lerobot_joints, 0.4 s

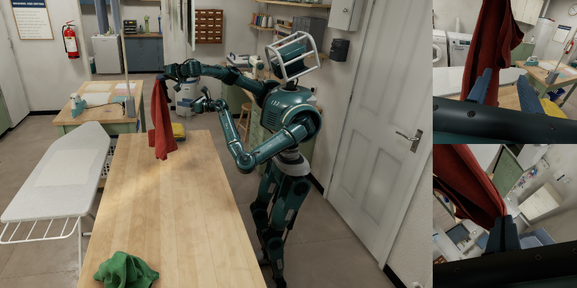R joints 119 -15 -100 32 49 -95 -74, 662 -60 1424, 70 -63 -34, 70 53 47, 4. L joints 61 14 -50 110 11 -58 42, 563 -56 1303, 84 -54 -4, -54 -84 0, 42. Torso joints 498. Base. Camera 662 1352 1790, -17 -87 -46, -98 18 2
{"right_j1.pos": 118.7, "right_j2.pos": -14.8, "right_j3.pos": -100.4, "right_j4.pos": 31.7, "right_j5.pos": 49.1, "right_j6.pos": -94.5, "right_j7.pos": -73.6, "right_grip.pos": 3, "left_j1.pos": 60.5, "left_j2.pos": 14.1, "left_j3.pos": -49.6, "left_j4.pos": 110.2, "left_j5.pos": 11.5, "left_j6.pos": -58.1, "left_j7.pos": 42.0, "left_grip.pos": 38, "t1.pos": 497.6, "forward.pos": 0.0, "left.pos": 0.0, "turn_left.pos": 0.0}

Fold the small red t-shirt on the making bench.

{"right_j1.pos": 118.7, "right_j2.pos": -14.8, "right_j3.pos": -100.4, "right_j4.pos": 31.6, "right_j5.pos": 49.1, "right_j6.pos": -94.6, "right_j7.pos": -73.6, "right_grip.pos": 0, "left_j1.pos": 65.0, "left_j2.pos": 19.5, "left_j3.pos": -51.4, "left_j4.pos": 101.2, "left_j5.pos": 32.2, "left_j6.pos": -40.3, "left_j7.pos": 30.8, "left_grip.pos": 38, "t1.pos": 497.6, "forward.pos": 0.0, "left.pos": -0.2, "turn_left.pos": 0.0}
